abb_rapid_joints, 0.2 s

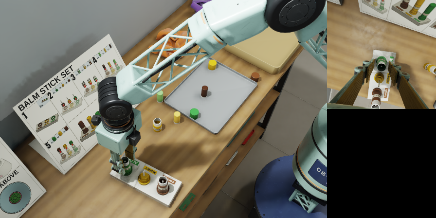R joints 43 39 92 0 49 39, 639 -563 89, 0 0 -100, -99 -15 0, 50. Torso joints 60. Camera 1027 -110 1194, -47 -35 -81, -61 79 1
MoveAbsJ [42.8,39.2,91.9,0.0,48.9,38.5], vmax, fine, tool0;
g_MoveTo 49.7;
Set_torso [59.8];

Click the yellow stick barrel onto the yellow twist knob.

MoveAbsJ [42.8,38.6,91.6,0.0,49.7,38.5], vmax, fine, tool0;
